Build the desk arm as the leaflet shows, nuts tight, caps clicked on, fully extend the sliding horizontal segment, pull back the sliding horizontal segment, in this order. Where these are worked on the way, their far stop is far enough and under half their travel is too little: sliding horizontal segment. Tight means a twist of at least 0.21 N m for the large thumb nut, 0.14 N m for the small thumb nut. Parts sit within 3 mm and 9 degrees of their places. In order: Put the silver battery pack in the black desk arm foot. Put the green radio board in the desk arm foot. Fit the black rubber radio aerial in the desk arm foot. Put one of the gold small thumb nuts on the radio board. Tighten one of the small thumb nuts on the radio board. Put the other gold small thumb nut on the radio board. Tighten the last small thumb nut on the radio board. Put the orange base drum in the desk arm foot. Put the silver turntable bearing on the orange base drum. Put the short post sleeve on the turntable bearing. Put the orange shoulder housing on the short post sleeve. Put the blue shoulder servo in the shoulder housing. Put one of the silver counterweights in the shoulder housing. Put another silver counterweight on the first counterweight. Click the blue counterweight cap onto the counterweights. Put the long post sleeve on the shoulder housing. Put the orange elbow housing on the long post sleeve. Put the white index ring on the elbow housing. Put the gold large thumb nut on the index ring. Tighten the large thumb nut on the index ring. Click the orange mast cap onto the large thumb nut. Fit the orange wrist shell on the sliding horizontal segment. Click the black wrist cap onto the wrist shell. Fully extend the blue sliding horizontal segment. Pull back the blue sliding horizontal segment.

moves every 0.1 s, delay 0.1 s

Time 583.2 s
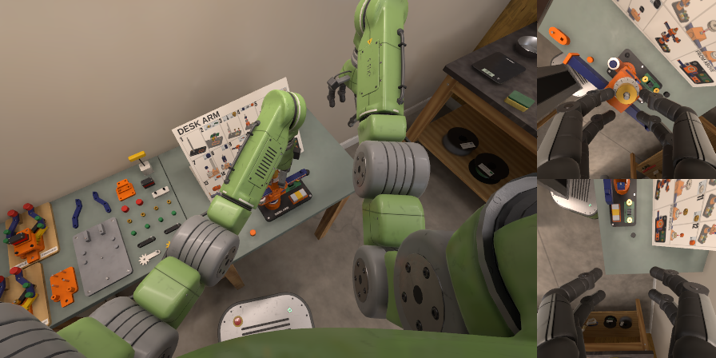C560 R554634381502600502452499587066t519459646i518541647m482541646r482459646e548593307 L508664349501600502508498600033t519524647i518475646m482476647r482524647e472617281

L496499508500440499500
L495499507501440500500
L493499506501439500500
L492499504500439500500
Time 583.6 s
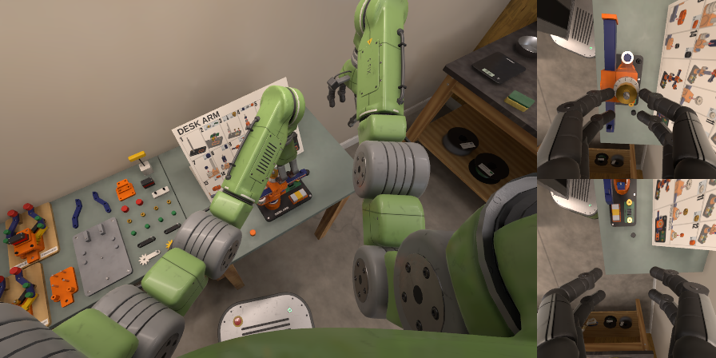C560 R553634381502600502452499587066t519459646i518541647m482541646r482459646e548593306 L506664353499600502430498572033t519524647i518475646m482476647r482524647e472619284

L490499502500439500500
L490499500500440500500
L490500498500440500500
L490499497500439500500
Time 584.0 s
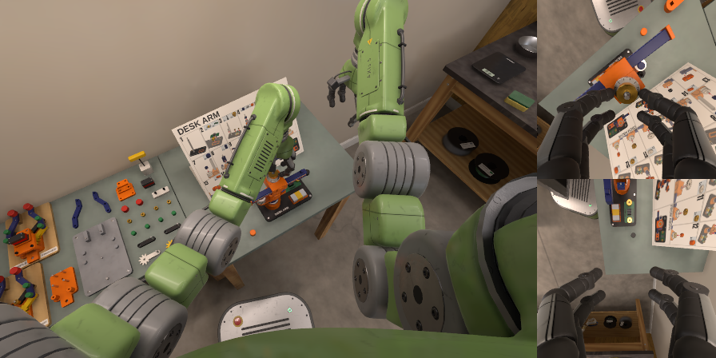C560 R554634381502600502452499587066t519459646i518541647m482541646r482459646e548593306 L502664354498600501400498494033t519524647i518475646m482476647r482524647e471622285

L491499495500439500500
L492499493500439500500
L494500491500440500500
L495500491500441500500
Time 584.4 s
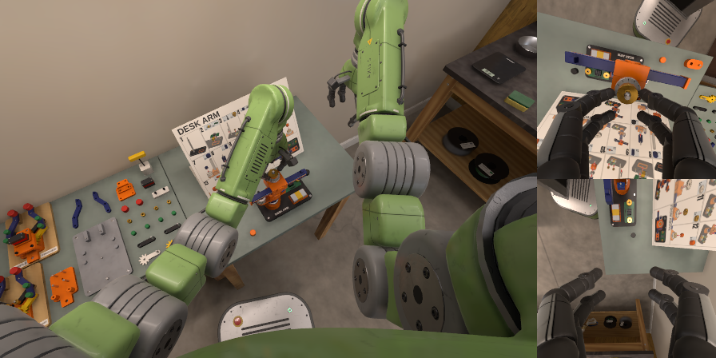C560 R554634381502600502452499587066t519459646i518541647m482541646r482459646e548593306 L498664351498600499440498420033t519524647i518475646m482476647r482524647e469625284

L497499491500447500500
L498499492500456500500
L499499494500473500500
hold
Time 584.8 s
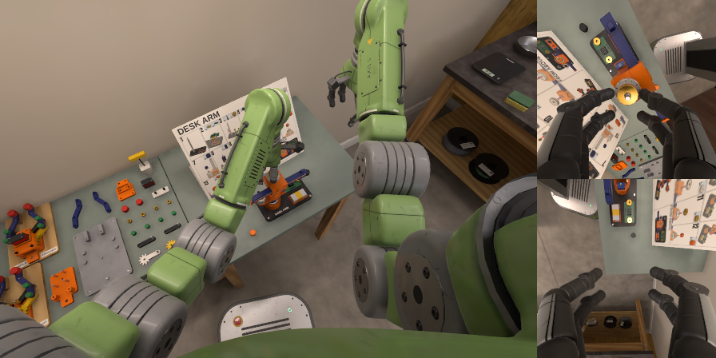C560 R554634381502600502452499587066t519459646i518541647m482541646r482459646e548593307 L497664347499600498506498400033t519524647i518475646m482476647r482524647e469627282

hold
hold
L499499498500501500500t500495500i500505500m500505500r500495500
L498498498500502500500
